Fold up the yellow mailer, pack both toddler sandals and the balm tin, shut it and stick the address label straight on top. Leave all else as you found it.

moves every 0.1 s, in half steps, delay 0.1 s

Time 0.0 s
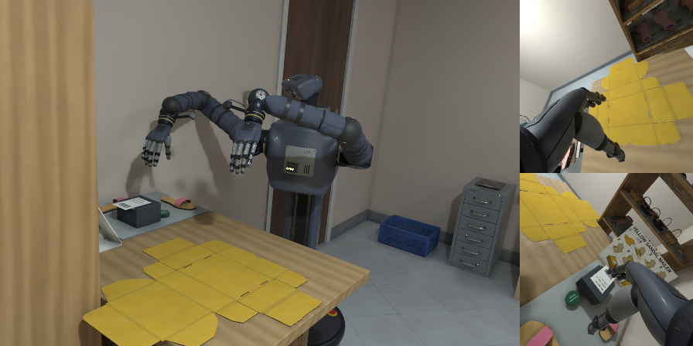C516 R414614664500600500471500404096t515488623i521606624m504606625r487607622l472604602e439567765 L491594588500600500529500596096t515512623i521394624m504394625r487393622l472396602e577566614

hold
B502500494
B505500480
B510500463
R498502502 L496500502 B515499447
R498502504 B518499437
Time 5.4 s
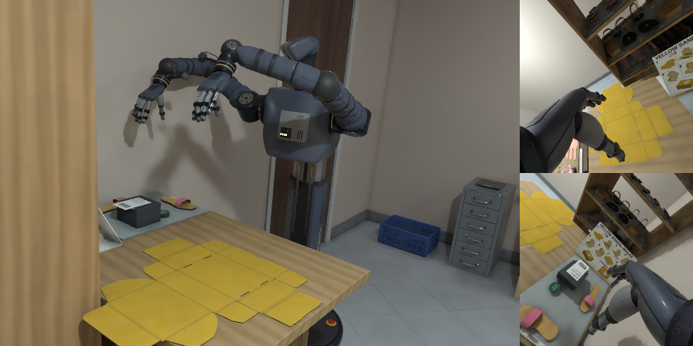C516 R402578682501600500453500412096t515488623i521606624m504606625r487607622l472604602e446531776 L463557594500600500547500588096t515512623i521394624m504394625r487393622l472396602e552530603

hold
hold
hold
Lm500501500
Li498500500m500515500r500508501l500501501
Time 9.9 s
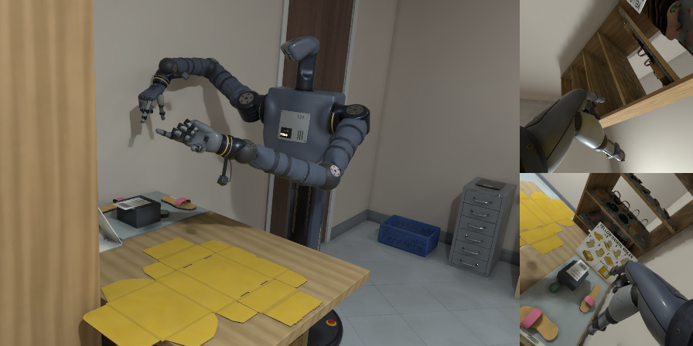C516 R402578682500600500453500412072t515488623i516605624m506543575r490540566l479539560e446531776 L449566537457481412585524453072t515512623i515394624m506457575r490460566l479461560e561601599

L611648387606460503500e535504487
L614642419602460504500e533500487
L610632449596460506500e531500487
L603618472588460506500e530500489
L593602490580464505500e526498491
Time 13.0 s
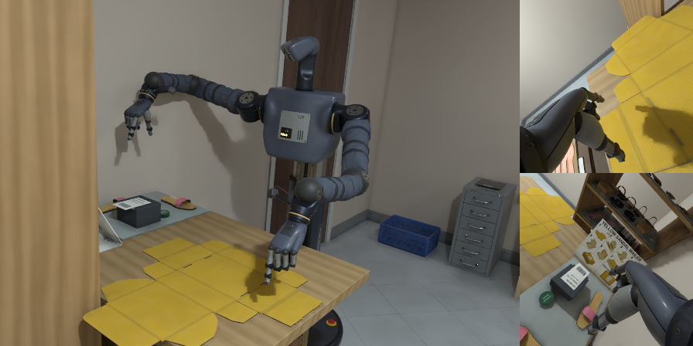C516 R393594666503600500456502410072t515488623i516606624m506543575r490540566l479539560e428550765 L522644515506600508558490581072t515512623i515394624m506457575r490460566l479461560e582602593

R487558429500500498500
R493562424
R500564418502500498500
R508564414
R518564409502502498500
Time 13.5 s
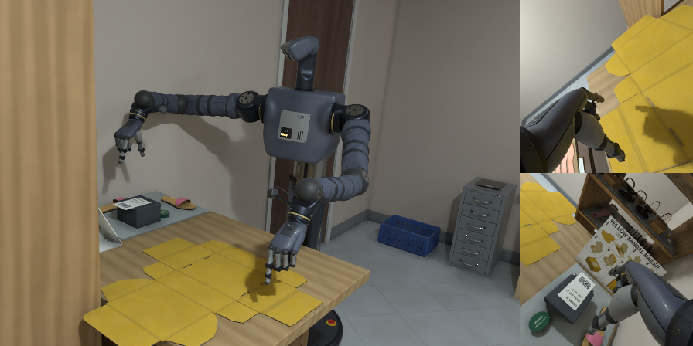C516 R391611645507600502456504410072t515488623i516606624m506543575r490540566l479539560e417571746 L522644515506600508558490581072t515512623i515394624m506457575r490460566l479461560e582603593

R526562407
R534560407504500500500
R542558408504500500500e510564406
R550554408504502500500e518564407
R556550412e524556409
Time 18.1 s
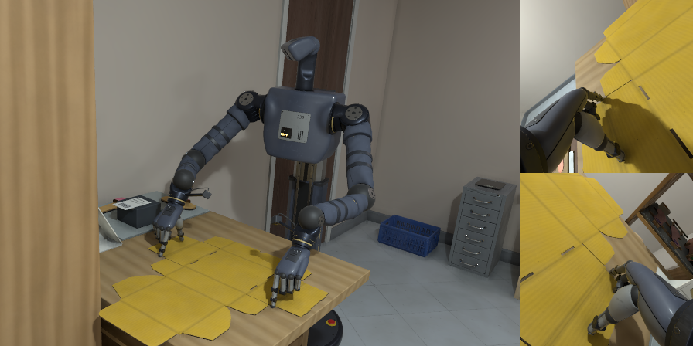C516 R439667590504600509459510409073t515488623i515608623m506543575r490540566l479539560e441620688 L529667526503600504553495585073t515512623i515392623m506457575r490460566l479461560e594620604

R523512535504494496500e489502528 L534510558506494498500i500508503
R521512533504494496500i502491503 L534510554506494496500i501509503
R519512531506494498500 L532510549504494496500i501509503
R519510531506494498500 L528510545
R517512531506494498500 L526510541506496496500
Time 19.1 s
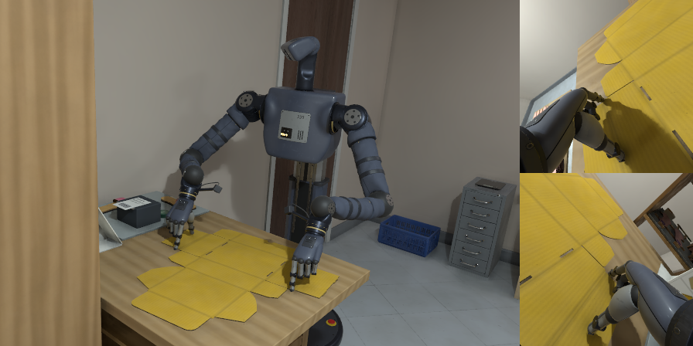C516 R446667603503600509467510406071t515488623i515604624m506543575r490540566l479539560e437621701 L541667548503600505546494589072t515512623i516394624m506457575r490460566l479461560e613628617

Ri501501500 L500508498504500496500
R500508502i500503499 Li500502501
Ri500504498 Li500501500
Ri500504498 Li499500500
R500504498t500504501i500496500 L502504498504502498500t500496501i499505501
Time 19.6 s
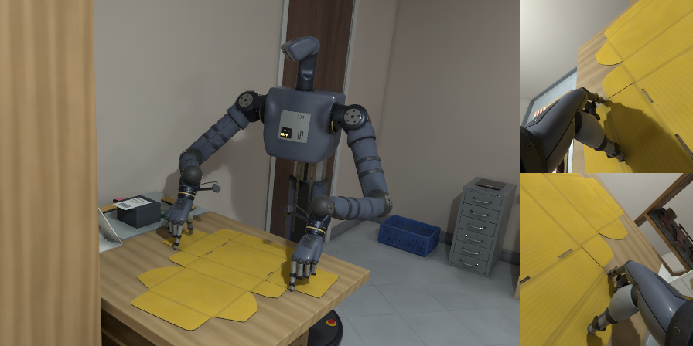C516 R446666602504599510468511406070t515488623i516602625m506543575r490540566l479539560e437621700 L540667547503600505546494589070t515512623i516399625m506457575r490460566l479461560e612628616

R498488490502506500500t500511501i499489500 L502488492502512498500t500489501i499511500
R499472480500510500500t500513501 L503470482502524500500t500488501i500511500
R497470472494496500500t500512499 L493470480500530504500t500488499i500509495
R495482470492478500500t500511493i500492488 L483480479496532506500t500489494i500510486
R493490470490472502500t500512486i501488482 L479492479496532506500t500488486i501511483
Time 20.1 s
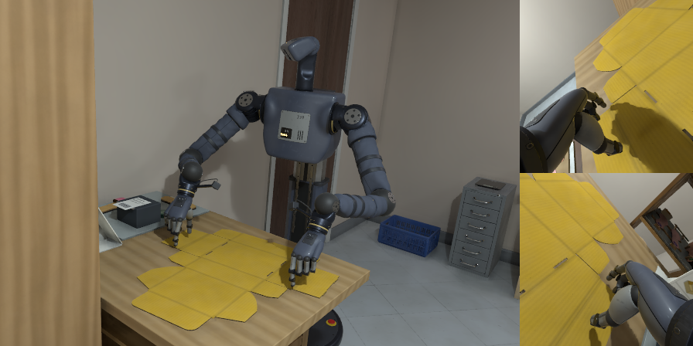C516 R445662598504600508466509406051t515501624i515590625m506543575r490540566l479539560e437620696 L540662543503600505559494580050t515499624i515411625m506457575r490460566l479461560e613625612

R491494470488470501500t501511484 L477498477496532508500t500489484i500503492
R491498470490470500500t500507496i500498499m500500499r500500499 L475498477496534508500t500496491i501502494
R491496470490470500500t500511496i501491497m500500497r500500497l500500498 L475496479496534508500i500500499
R493498472490470500500t499501499i500497498m500500499r500500499l500500499 L477496479496532508500t500497500i501504498m500500498r500499499l500500499
R491500472488470499500t500506496i501493494m500500498r500501498l500501498 L477496477494532508500t500498498i500500499m500500499r500499500l500499500
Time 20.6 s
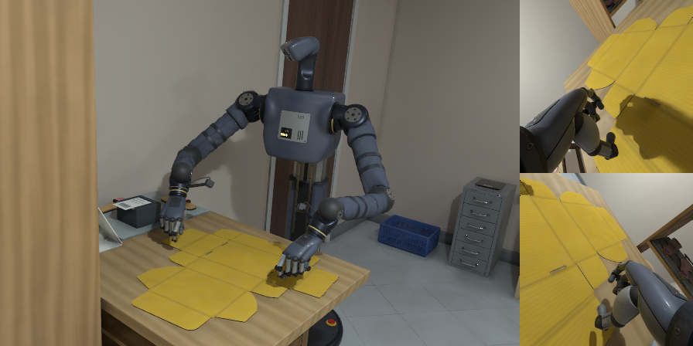C516 R443660590503600501491501400030t516516611i516579612m506543574r490540566l479539560e436617693 L534661537498600501580501560032t516486609i516421609m506457575r490460566l479461560e609620606

R491498470488470499500t500496497i499505499m500500502r500500502l500500501 L477494475494532510500t500497500i500503499m500500499r500500499l500500499
R491494468488472501500 L477496475496534508500t500494499i501506497m500500497r500500497l500500498
R493500468490472502500i499505501r500500502 L477500475496534508500t500500499i500499500m500500501r500500501l500500501
R493510470490472502500t500498500 L475508479496532508500r500500501l500500501
R495526478492480500500 L481526485496524506500
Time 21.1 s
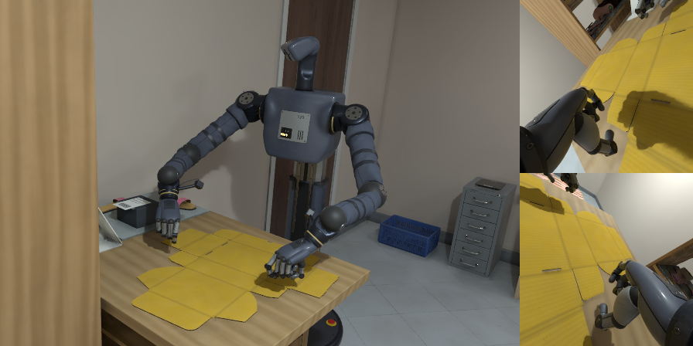C516 R441660580504600491522490403028t516517607i516577607m506543575r490540566l478539560e436614687 L526660530490599499595510529024t515481608i517427607m506457572r490460564l479461558e599615600

R497536486494488500500 L486540491496514504500
R500526494 L494528498498506502500
hold
hold
L502500500
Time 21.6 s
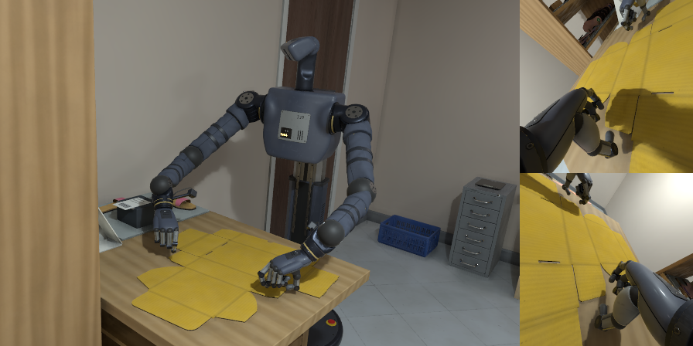C516 R441666576505599487533486407029t516516607i516577607m506543575r490540566l478539560e440614682 L523666528486599498598514516029t516484607i516422608m506457574r490460566l478461559e591612598

hold
R500504498 L498504498
R506514492 L494514498
R511524486 L490524498
R509524488 L490522498
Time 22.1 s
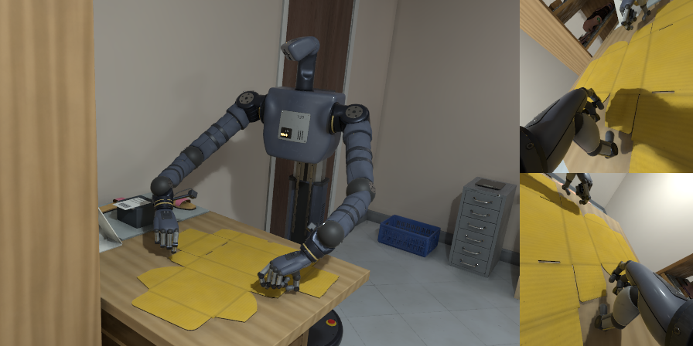C516 R441667576505599487533486407029t516516607i516577607m506543575r490540566l478539560e440615682 L522667527486599498598514516029t516484607i516422608m506457574r490460566l478461559e590612598

R504516494 L494514500
R504508496 L494506504
R508506496 L492506510
R510504492 L488506509
R510504492 L488506509
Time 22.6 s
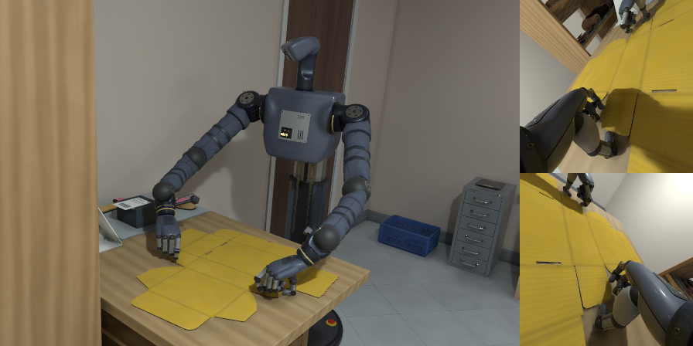C516 R443670574505599487533486407029t515516607i516577607m506543575r490540566l478539560e443615679 L520670528486599497598514516029t515484607i516422608m506457574r490460566l478461559e587612598

R510504494
R510502494t503501499 L492506506
R508498494 L492500504t504499499
R508490494 L492492504t505499499
R510478494t504502499 L490480506t506498499
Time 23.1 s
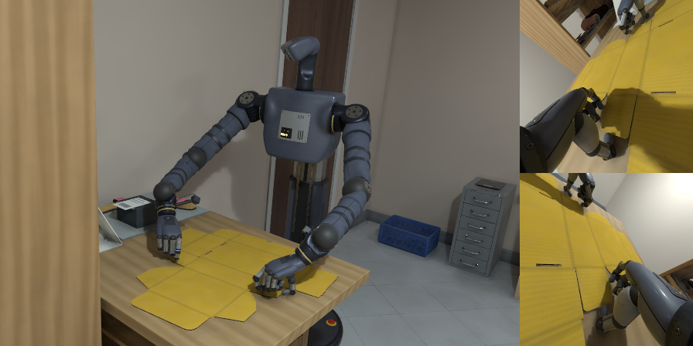C516 R443670573504599487533487407031t513515607i516577607m506543575r490540566l478539560e443615678 L520670528487599497598514516031t512485607i516422608m506457574r490460566l478461559e587612598

R514468495t505502499 L488470509t506498499
R518460491500504498500 L483462513500496502500t507497498
R525458487500508498500 L475460517502492500500
R535458479498512500500t506503498 L467462521502488500500t508497498
R543464474500514498500t507503498e501492488 L459466524502486502500
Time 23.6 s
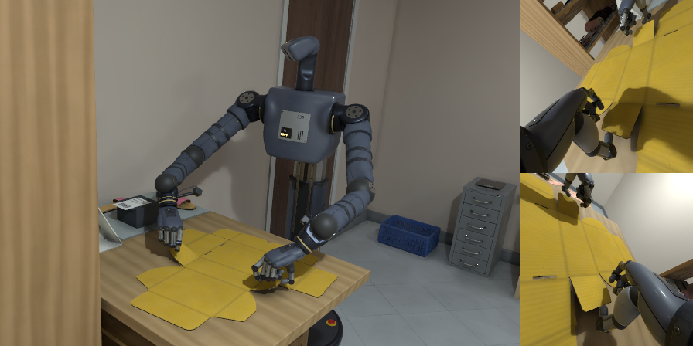C516 R445661572504599487530487406031t513515607i516577607m506543575r490540566l478539560e441613679 L518661529487599497597513519030t513485607i516422608m506457574r490460566l478461559e590613598

R551474468500516498500 L453476528502484502500t508498498
R556490464500518498500t507502499 L447488528502482500500e498510508
R556502462500518498500t506499500 L445502528502482500500t506502500
R554512464502518500500 L447510528502482500500
R547520468502520500500t501496501 L449520528502480500500t501504501
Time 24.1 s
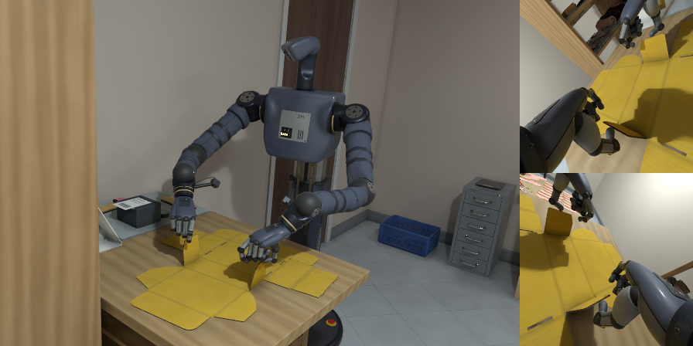C516 R455651566503599486518486403025t518520605i516577607m506543575r490540566l478539560e444611673 L507651534487599495594514531026t520480605i516422608m506457574r490460566l478461559e590614599

R539524474500520500500t500494501 L455526526500480500500t501506501
R533524479498518500500t499495501 L463526522500484500500t500505501
R525526485498514502500t498497500 L475524517498486502500t499504500
R514536495t497498500 L490536510t498502500
R504546500500502500500t497499500 L500546502500498500500t497501500
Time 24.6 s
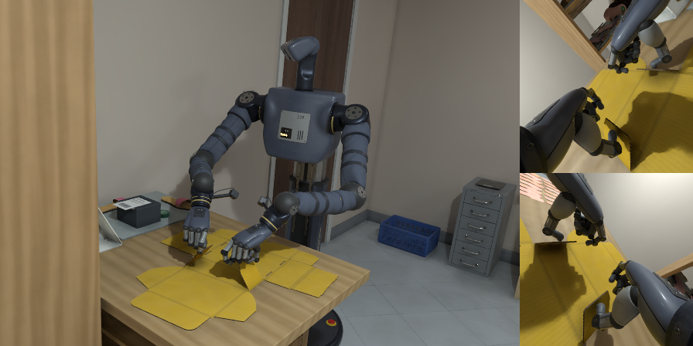C516 R467657558500599486500486401030t520515607i516577607m506543575r490540566l478539560e453615668 L495657541488599493587514548031t521485607i516422608m506457574r490460566l478461559e585619604

R494546502t497499500 L504546498t496501499
R492540502 L506540496t496500499
R494530502t498500499 L506532498t497500499
R496522502 L506522500t498500499
R498512502 L504512500t498500499
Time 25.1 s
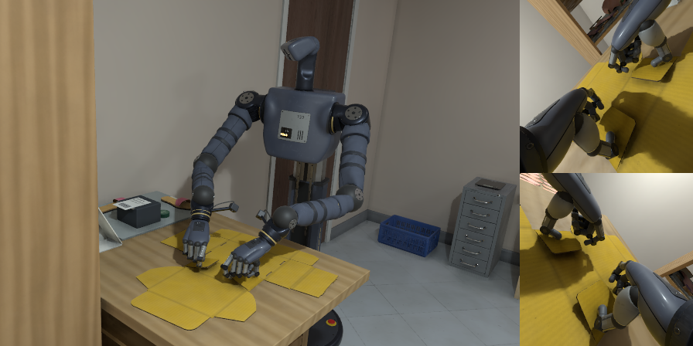C516 R466668558500599487499487401031t516515607i516577607m506543575r490540566l478539560e456617668 L496668541488599493586514548031t516485607i516422608m506457574r490460566l478461559e583621606

hold
Rt500499500 L500508498
Lt500501500
hold
R496504500 L500504498
R496482498 L500482498
R496454500500498500500 L504454498500504500500
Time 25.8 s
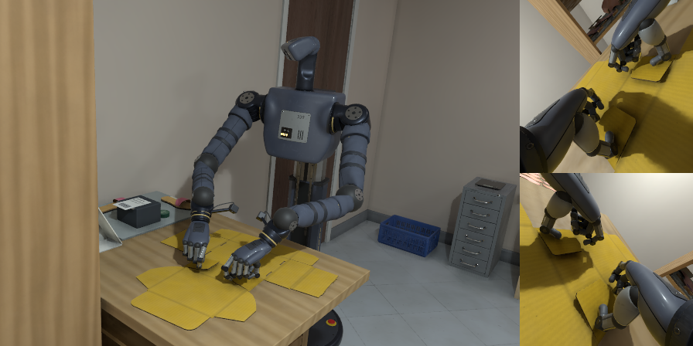C516 R466668559500599487499487401030t515516607i516577607m506543575r490540566l478539560e456618668 L496668541488599493586514549030t515484607i516422608m506457574r490460566l478461559e583621606

R498426506498492500500t501500500 L510428500500508500500
R497416516498488500500 L516416503500512500500t501501500
R499416530500484500500 L528414507500516502500t501500500
R500424542500482500500 L539422514500518500500
R505448564500484500500e450492548 L555450530500516500500
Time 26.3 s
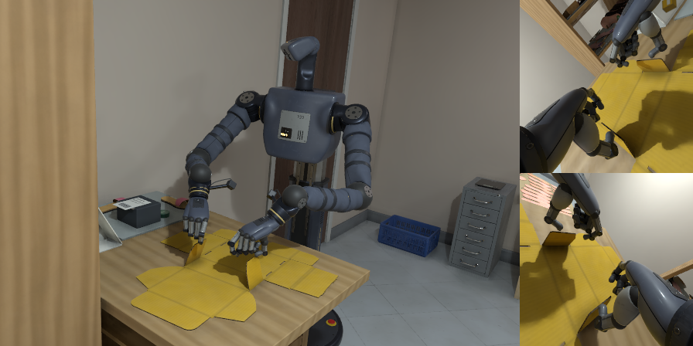C516 R465648563501599486509486401030t516516607i516577607m506543575r490540566l478539560e448614671 L501648542487599494591514539030t516485607i516422608m506457574r490460566l478461559e590617602

R510476587502488498500 L568478547502512500500
R516496595502490498500 L575496559502510500500
R520502595500490500500 L575500561500508500500
R520504595502492500500 L575504561502508500500
R518504595502492498500 L577506561502508500500
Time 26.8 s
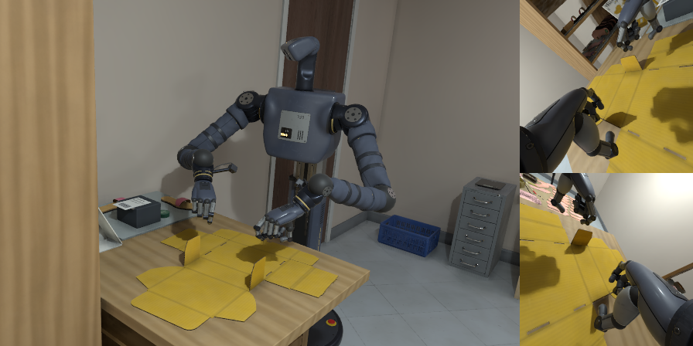C516 R468643584502599486519485403030t516516607i516578607m506543575r490540566l478539560e437615689 L518643555487599495594514530030t516484607i516422608m506457574r490460566l478461559e610620606

R518504597502492498500 L579508562502508500500
R520504597502492500500 L579508560502508500500
R516510593500492500500 L578518555502510498500
R510520585500492498500 L572530551502510498500
R505538570502492498500 L560542537502508500500
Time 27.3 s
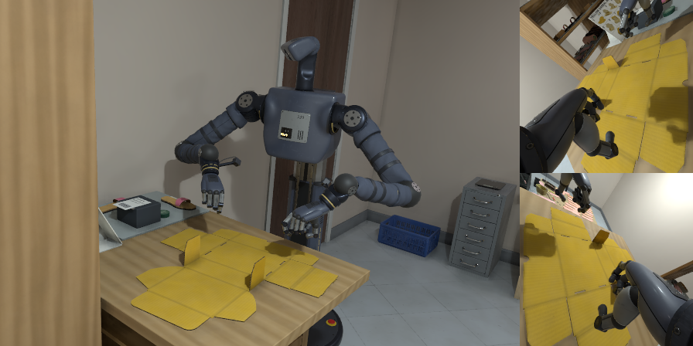C516 R473645613503599486527485405030t516516607i516578607m506543575r490540566l478539560e430615711 L541646573487599496597514522030t516484607i516422608m506457574r490460566l478461559e635617617

R502554554502494498500 L547552522500506500500
R498564536502494500500 L536558510500504500500
R495566526 L524560503502504500500
R491560520500498500500 L518556499
R489548514500498498500 L514550501500502500500
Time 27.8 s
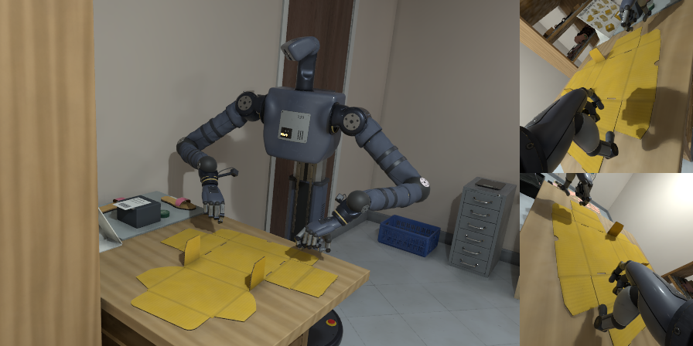C516 R472660625504599487532486406030t516516607i516578607m506543575r490540566l478539560e430615726 L552661577486599498598514517030t516484607i516422608m506457574r490460566l478461559e646615626

R492528508500498500500 L508530500
hold
L500500500
hold
R502502500 L500502502
R502516498 L494514506
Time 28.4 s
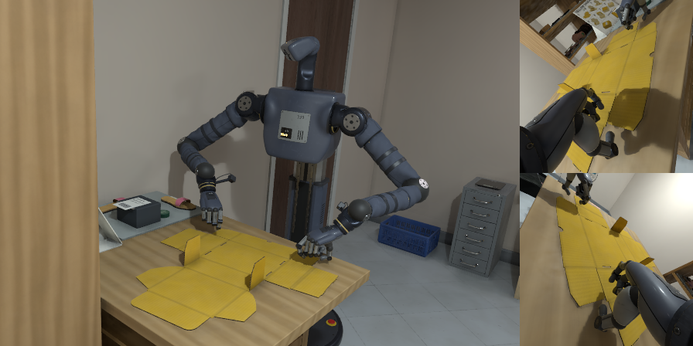C516 R471665626505599487533486407030t516516607i516578607m506543575r490540566l478539560e430615729 L553666577486599498598514516030t516484607i516422608m506457574r490460566l478461559e646616628

R504530496 L488526509
R504526496 L490522508
R506514496 L494512506
R506508496 L494506506
R508506496 L490506508
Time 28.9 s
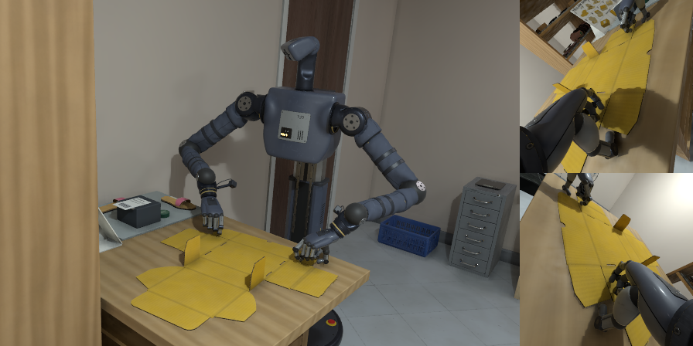C516 R472670625505599487533486407030t516516607i516578607m506543575r490540566l478539560e432617728 L551670579486599497598514516030t515484607i516422608m506457574r490460566l478461559e645619629

R510506494 L488506507t501500500
R510506494 L488506507
Rt502501500 L490506508t502499500
R508504496 L492504506
R506500498t504502499 L492498506t505498499
